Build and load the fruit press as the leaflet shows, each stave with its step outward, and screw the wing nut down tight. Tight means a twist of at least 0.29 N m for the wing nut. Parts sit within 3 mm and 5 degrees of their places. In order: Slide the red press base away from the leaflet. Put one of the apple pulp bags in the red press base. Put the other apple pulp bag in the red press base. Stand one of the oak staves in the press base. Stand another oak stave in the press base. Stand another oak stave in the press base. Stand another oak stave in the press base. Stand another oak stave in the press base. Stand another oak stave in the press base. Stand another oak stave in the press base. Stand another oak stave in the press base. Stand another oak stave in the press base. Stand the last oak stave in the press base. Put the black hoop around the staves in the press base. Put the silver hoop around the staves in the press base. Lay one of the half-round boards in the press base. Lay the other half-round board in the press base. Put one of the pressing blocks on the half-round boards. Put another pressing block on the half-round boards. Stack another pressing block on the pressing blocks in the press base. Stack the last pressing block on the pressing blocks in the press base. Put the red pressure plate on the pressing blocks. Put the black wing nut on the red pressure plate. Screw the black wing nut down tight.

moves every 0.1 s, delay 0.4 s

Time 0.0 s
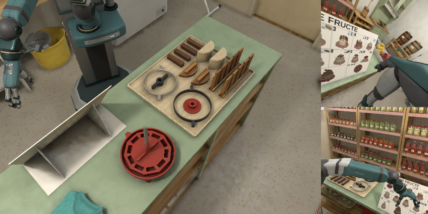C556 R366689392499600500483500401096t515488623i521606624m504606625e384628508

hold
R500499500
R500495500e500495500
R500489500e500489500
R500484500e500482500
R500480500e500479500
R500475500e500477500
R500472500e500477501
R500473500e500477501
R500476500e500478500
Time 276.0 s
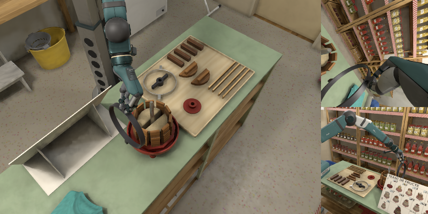C556 R468665359463585462569497427001t515535624i516558625m507545562e453575473

R523500527504500496500
R528501528505500496500
R531503530505500495500
R534506533506500495500
R533511534506500495500
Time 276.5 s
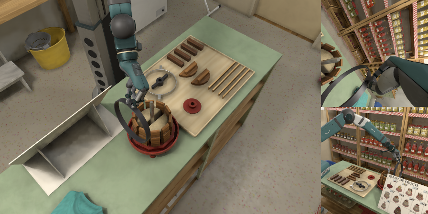C556 R475667368467588465569498428001t515535624i516558625m507545562e455570478

R530517531505500496500
R523527524504500496500
R516536518503500497500t504526488i505473487
R512539513503500498500
R511536510502500498500
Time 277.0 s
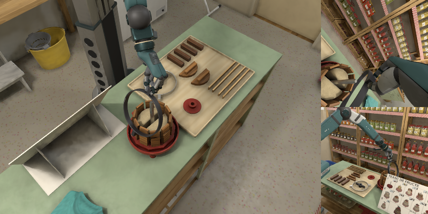C556 R490671384474593473569498428001t514535624i516558625m507545562e461566482

R513530512502500498500
R516526516502500497500
R515524518502500498500
R512525515502500498500t506526489
R510524512
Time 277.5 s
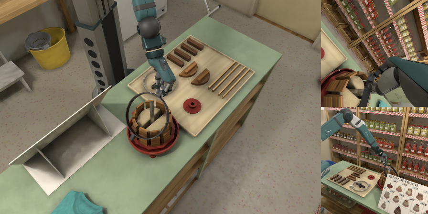C556 R497689392478595477568499427001t514535624i517558625m507545562e466574478

R509522510502500499500
R508519507
R506517505501500499500
R504515503
R503514502
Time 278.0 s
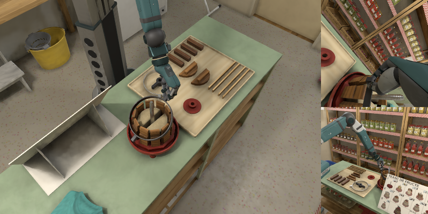C556 R503703398481596480568499427001t514536624i517558625m507545562e471581475

R503514502
R503513501
R503509500
R504505499t507526489
R502501500
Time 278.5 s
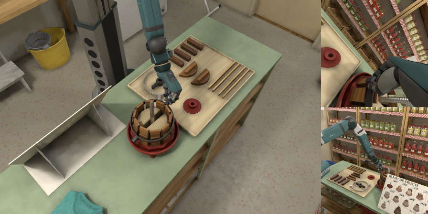C556 R505712400482596481568499427001t514536624i517558625m507545562e473587472

R500500502
R498500503
R498500503
R499501501
R500503499
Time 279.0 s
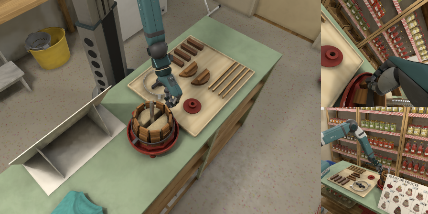C556 R505716399482596481568499427001t514536624i517558625m507545562e473590471

R501506499
R501508500
R501512500
R501515501t507527488i504474487
R501518502
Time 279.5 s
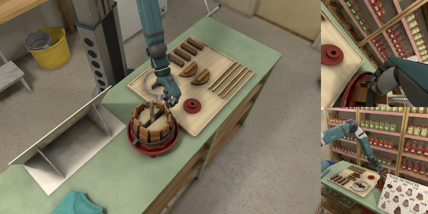C556 R505718399481596481568499427001t515535624i517558625m507545562e473592470

R501520503
R501518502
R500514501
R500511500
R500509500
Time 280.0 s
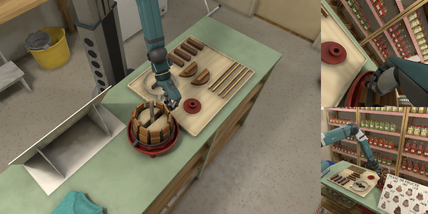C556 R505725400481596481568499427001t515535624i517558625m507545562e475598468

R501505500
hold
hold
hold
R500500500500500500500t503514496i502486495
